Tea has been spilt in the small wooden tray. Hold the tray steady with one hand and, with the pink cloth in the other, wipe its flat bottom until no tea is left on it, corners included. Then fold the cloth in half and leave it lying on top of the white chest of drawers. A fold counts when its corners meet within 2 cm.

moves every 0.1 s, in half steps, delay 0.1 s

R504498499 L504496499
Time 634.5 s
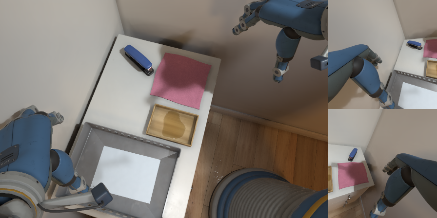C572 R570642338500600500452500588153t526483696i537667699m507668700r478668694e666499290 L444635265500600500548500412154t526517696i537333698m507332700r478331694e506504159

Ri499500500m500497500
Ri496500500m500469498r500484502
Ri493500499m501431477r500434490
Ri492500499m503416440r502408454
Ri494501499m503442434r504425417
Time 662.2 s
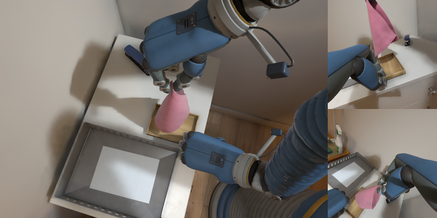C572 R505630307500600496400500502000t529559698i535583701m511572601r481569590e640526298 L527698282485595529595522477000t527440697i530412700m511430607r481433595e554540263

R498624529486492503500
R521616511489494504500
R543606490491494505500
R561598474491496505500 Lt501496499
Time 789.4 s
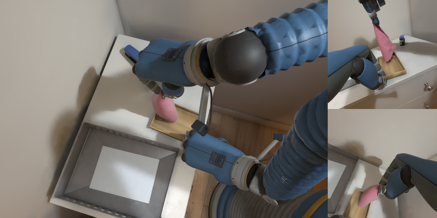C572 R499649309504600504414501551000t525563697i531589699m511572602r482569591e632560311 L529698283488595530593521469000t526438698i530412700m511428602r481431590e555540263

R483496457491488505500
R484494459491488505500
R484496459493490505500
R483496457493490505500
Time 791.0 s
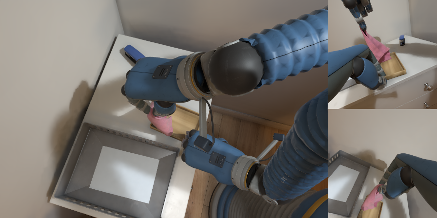C572 R493649296499600497409501541000t526563697i531589699m511572602r482569591e630564310 L529698283488595530593521469000t526438698i530412700m511428602r481431590e555540263

hold
hold
hold
hold
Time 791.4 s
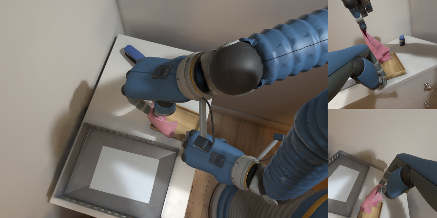C572 R493649296499600497409501541000t526563697i531589699m511572602r482569591e630564310 L529698283488595530593521469000t526438698i530412700m511428602r481431590e555540263

hold
hold
hold
hold
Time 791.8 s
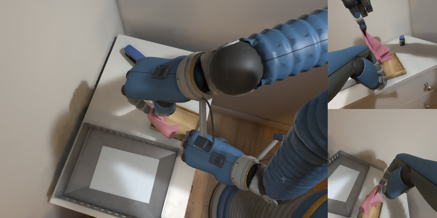C572 R493649296499600497409501541000t526563697i531589699m511572602r482569591e630564310 L529698283488595530593521469000t526438698i530412700m511428602r481431590e555540263

hold
hold
hold
hold
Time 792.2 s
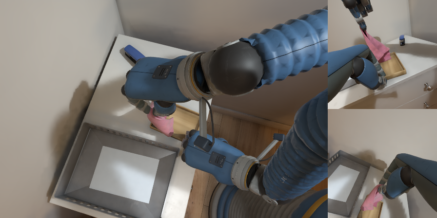C572 R493649296499600497409501541000t526563697i531589699m511572602r482569591e630564310 L529698283488595530593521469000t526438698i530412700m511428602r481431590e555540263

R538496494497494503500
R575498488495490504500
R606500487494486507500e589492579
R612504491494484507500e593502580
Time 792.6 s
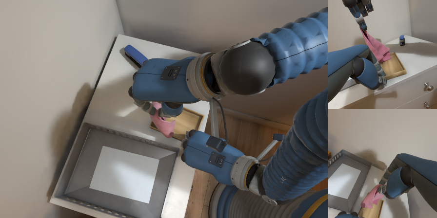C572 R499649295498600496408499538000t526563697i531589699m511572602r482569591e634562314 L528698283488595530593521469000t526438698i530412700m511428602r481431590e555540263

R588518511493484505500e578528568
R554534535492484501500
R518548557491486499500
R496554572493488498500
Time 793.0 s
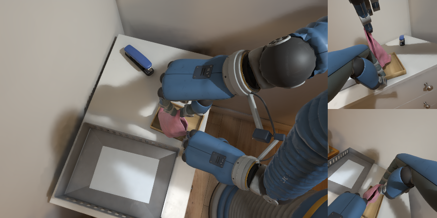C572 R512652297494600494405496530000t526563697i531589699m511572602r482569591e649562326 L529698283488595530593521469000t526438698i530412700m511428602r481431590e555540263

R487556578494490500500
R486556580495490504500e501582514
R486554580496492506500e505586513
R485556577496492506500
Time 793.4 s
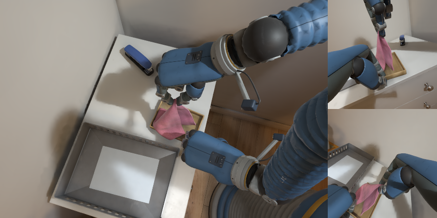C572 R509662309495599489403497523000t526563697i531589699m511572602r482569591e651572329 L528698283488595530593521469000t526438698i530412700m511428602r481431590e555540263

R483558560497492508500
R482560537498492507500
R483558500498494507500
R484554470500496504500e476552483
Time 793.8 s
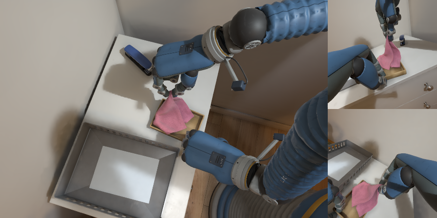C572 R506673318493599486402496517000t526563697i531589699m511572602r482569591e650587329 L529698283488595530593521469000t526438698i530412700m511428602r481431590e555540263

R487552449500496504500e474548482
R488552440e473546480
R487552439500496504500e472542479
R489552440e477540479
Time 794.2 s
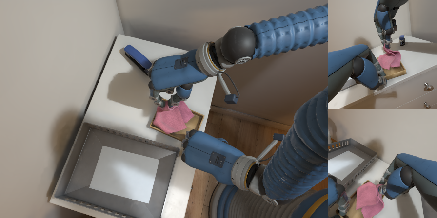C572 R503682310492599485401494515000t526563697i531589699m511572602r482569591e646593327 L528698283488595530593521469000t526438698i530412700m511428602r481431590e555540263

R496548446499496503500
R506542455
R519534467
R530526482
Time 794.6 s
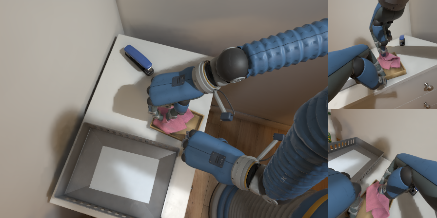C572 R502689303492598484401494513000t526563697i531589699m511572602r482569591e644596325 L528698283488595530593521469000t526438698i530412700m511428602r481431590e555540263

R537520490
R538518494
R540518493
R536518494e524522512
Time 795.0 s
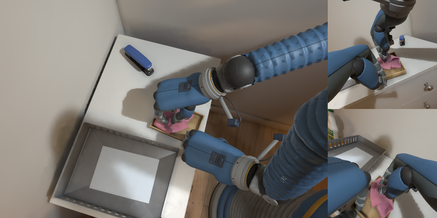C572 R507693301491598485401493514000t526563697i531589699m511572602r482569591e647596327 L529698283488595530593521469000t526438698i530412700m511428602r481431590e555540263

R528512495e518522508
Re507520502
hold
hold
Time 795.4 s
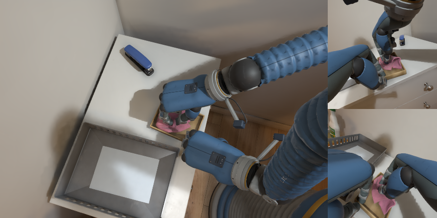C572 R510695301490598484401493514000t526563697i531589699m511572602r482569591e651598329 L529698283488595530593521469000t526438698i530412700m511428602r481431590e555540263

hold
hold
R500504500
R493506505
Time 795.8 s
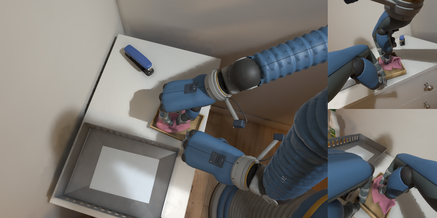C572 R510695301491598484401493513000t526563697i531589699m511572602r482569591e651598329 L529698283488595530593521469000t526438698i530412700m511428602r481431590e555540263

R488506507
R484504513
R482504514
R481504516501500502500
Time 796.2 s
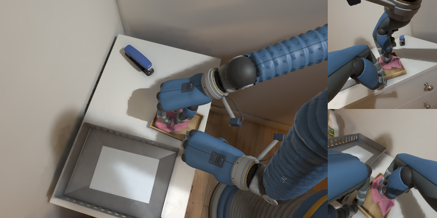C572 R508696302491598484401494513000t526563697i531589699m511572602r482569591e649598328 L529698283488595530593521469000t526438698i530412700m511428602r481431590e555540263

R480504514
R482504514
R489504511
R496502506
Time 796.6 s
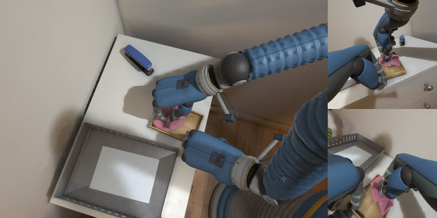C572 R505696304491598484401493513000t526563697i531589699m511572602r482569591e647599326 L529698283488595530593521469000t526438698i530412700m511428602r481431590e555540263

hold
hold
hold
R499504509
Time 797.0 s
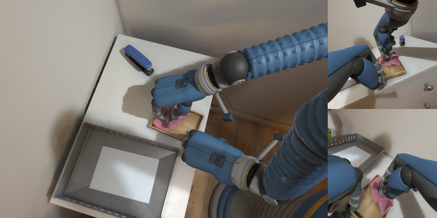C572 R504696305491598484401493513000t526563697i531589699m511572602r482569591e646599326 L529698283488595530593521469000t526438698i530412700m511428602r481431590e555540263

R498504516
R501504523
R506502526
R511502528
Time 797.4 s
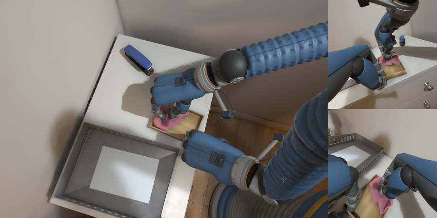C572 R504696307491598484401493513000t526563697i531589699m511572602r482569591e646600326 L528698283488595530593521469000t526438698i530412700m511428602r481431590e555540263

R512502530
R513502529
R513502529
R511504528e502524499
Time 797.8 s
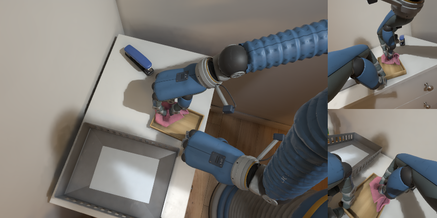C572 R505696311491598484401493513000t526563697i531589699m511572602r482569591e648600327 L528698283488595530593521469000t526438698i530412700m511428602r481431590e555540263

R506504526
R499506515
R493506505
R490506491
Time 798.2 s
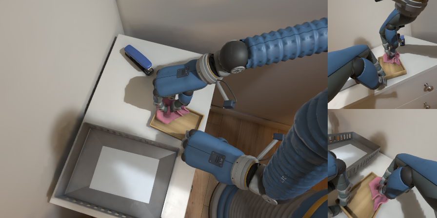C572 R505696313491598483401493513000t527563697i531588698m511572602r482569591e648602327 L528698283488595530593522469000t526437697i530411700m511428602r481431590e555540263

R489504483
R491504476
R495504470
R513504463
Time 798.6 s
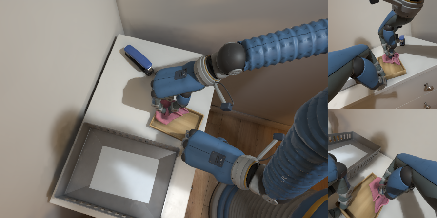C572 R504696312491598484401493513000t526563697i531588698m511572602r482569591e647601326 L528698283488595530593522469000t526437697i530411700m511428602r481431590e555540263

R533502459e515500511
R553502460
R565502462
R568500465
